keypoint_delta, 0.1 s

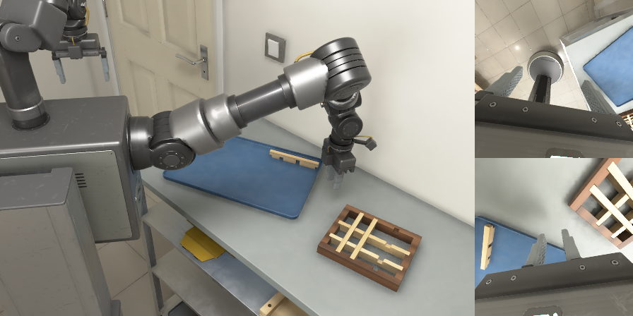R 287 843 952, 0 100 0, 27 0 -96, 30. L -426 598 1110, 0 100 0, 99 0 13, 110. Base. Camera 938, 1 62 78, 100 -1 0

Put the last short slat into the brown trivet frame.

R485499543508501502491501499 L500500500 B500500500
